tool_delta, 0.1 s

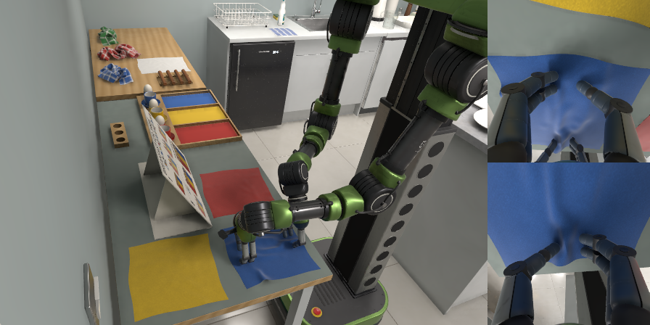R 229 869 765, 0 100 0, -36 0 93, 30, tips 0 -22 144, 12 24 146, -12 25 146. L 65 869 699, 0 100 -1, -36 1 93, 27, tips 0 20 144, 12 -24 146, -12 -25 145. Base. Camera 1685, 5 60 80, 100 -8 0

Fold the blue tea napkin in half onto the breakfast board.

R500500502501500500485t500509498i500492499m500491499 L500501501500500500489t500493499i500506499m500507499 B500500500
